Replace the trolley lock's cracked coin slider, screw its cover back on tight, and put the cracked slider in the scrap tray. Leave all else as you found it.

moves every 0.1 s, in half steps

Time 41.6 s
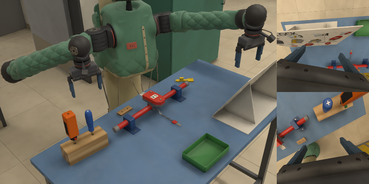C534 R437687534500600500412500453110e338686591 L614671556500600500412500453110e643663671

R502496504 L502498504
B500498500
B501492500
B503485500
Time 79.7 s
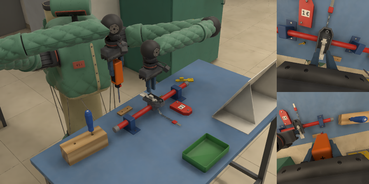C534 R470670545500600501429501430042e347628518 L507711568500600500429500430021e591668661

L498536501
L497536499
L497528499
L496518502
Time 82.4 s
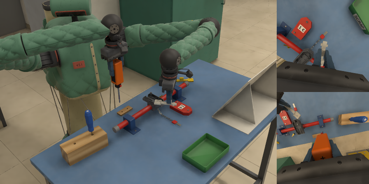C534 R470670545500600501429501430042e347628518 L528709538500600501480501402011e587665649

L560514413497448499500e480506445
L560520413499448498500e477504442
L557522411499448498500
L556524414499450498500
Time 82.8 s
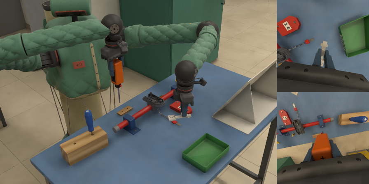C534 R470671545500600501429501430042e347628518 L542713519499600501519501402011e583666638

L558526413497450499500
L557526416497450499500
L557526416499450498500e460518424
L551522423498454496500e458512429
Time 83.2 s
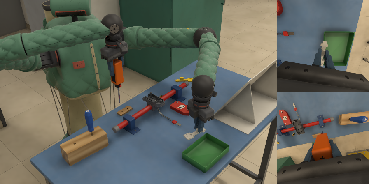C534 R470670545500600501429501430042e347628518 L556719500499600501555501416011e577669625

L539516439498462496500
L525510458497474499500
L513504479497488499500
hold
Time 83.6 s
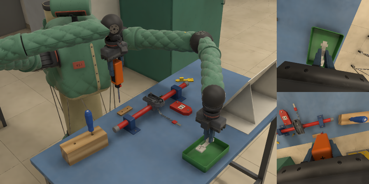C534 R470670545500600501429501430042e347628518 L563723490500600500571500429011e572670617

hold
hold
hold
L498522501
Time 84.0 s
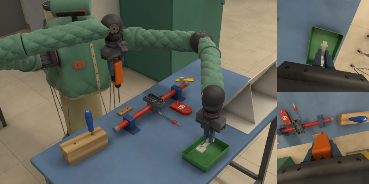C534 R470670545500600501429501430042e347628518 L563723490500600500571500429011e572670617

L498546501
L498550501
L498540501
L498524501500498500500
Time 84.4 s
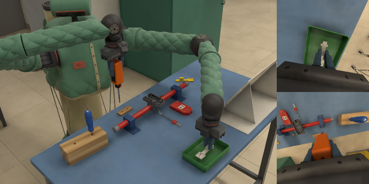C534 R470671545500600501429501430042e347628518 L563733490500600500570500429011e573675617

L498512501
L496504502
L496500502500500500515
hold
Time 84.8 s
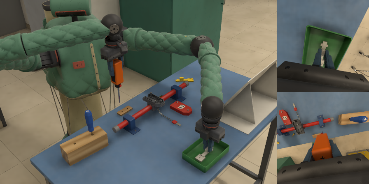C534 R470670545500600501429501430042e347628518 L563735490500600500571500430011e573676617

hold
hold
hold
hold
L498468505
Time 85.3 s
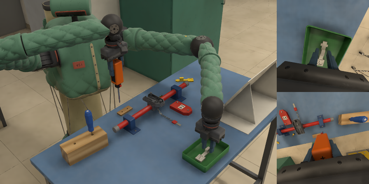C534 R470670545500600501429501430042e347628518 L563735490500600500571500430026e573676617

L498444514500498500504
L495446544500482500500
L491464574500464500500
L494478595500456500500e538488566
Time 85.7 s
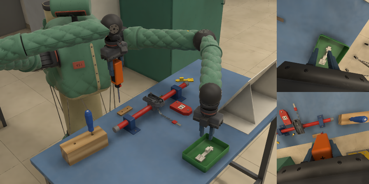C534 R470670545500600501429501430042e347628518 L562726499500600500580500440030e577672626

L493484604500452500500
L491486609500450500500
L489488610503450501500
L491486609503450501500
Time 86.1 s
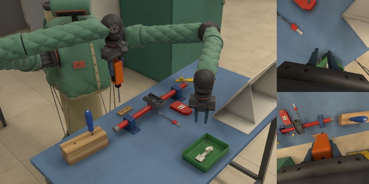C534 R470670545500600501429501430042e347628518 L560723524500600500597500477030e586669646

L490486611501448502500e528498584
L489484610501448502500e524498584
L489484610503450501500e521502583
L491486609502450499500e518508582
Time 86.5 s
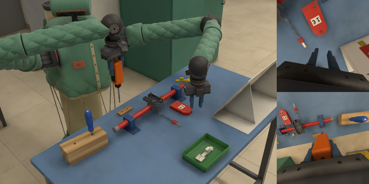C534 R470670545500600501429501430042e347628518 L558721548500600500599500515030e592668668

L490486607500450500500e515510585
L490486611501448502500e512512587
L489486610503450501500e510514587
L490486607503450501500e506514587
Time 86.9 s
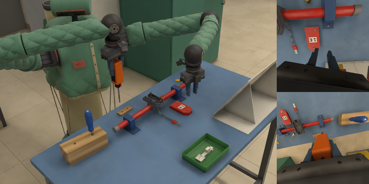C534 R470670545500600501429501430042e347628518 L556719569500600500588500547030e595670689

L490488607500450500500e502520589
L491490609500450500500e499524592
L490492611503450501500
L490494607503452501500
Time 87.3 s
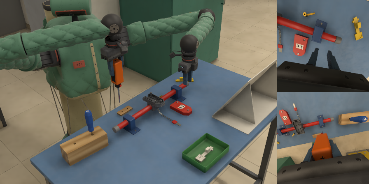C534 R470670545500600501429501430042e347628518 L554717596500600500561500580030e594675712

L491498609502450499500
L491504609500448500500
L490510607501448502500
L491520604501450502500
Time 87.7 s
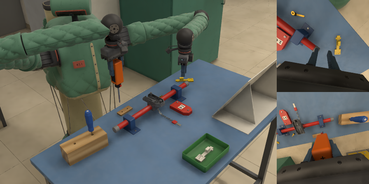C534 R470670545500600501429501430042e347629518 L552719619500600499526501597030e590685735

L491526598502454499500
L493526578502462499500
L494520555503472501500
L495510528501486502500
